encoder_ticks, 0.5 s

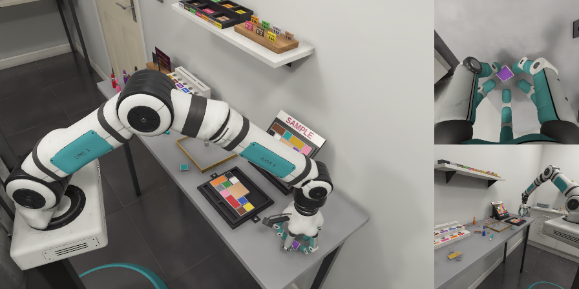R joints 21 46 80 0 54 -51, 654 -222 28, 0 0 -100, 86 51 0, 43, tips 0 -29 147, 27 -9 147, 17 24 146, -18 25 146, -27 -9 147. Torso joints 662. Base. Camera 278 -606 826, 25 70 -67, 94 -34 0
2283,2572,2955,2053,2663,1463,43,0,-29,147,27,-9,147,17,24,146,-18,25,146,-27,-9,147,662,0,0,2048

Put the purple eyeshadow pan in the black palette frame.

2284,2582,2954,2053,2653,1462,27,0,-19,147,18,-6,147,12,16,147,-13,18,146,-17,-5,147,662,0,0,2048
